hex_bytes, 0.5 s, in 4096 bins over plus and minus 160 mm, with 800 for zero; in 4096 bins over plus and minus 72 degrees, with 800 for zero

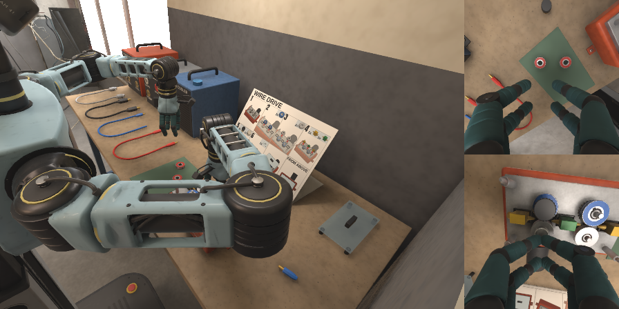R -3 515 516, 7 100 0, -73 5 68, 0, tips 19 -7 128, 19 6 128, -19 6 129, -19 -6 129. L -197 454 767, 0 100 0, 1 0 -100, 28, tips 19 22 131, 19 -22 131, -19 -21 131, -19 22 131. Base. Camera 1456, 3 58 81, 100 -6 0

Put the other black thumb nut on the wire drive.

800800800800800800B9780071381F8009178258009178268006F482581580B80A7FF7FE7D5A748008507FF8007C08008007A18088008567FC800800800
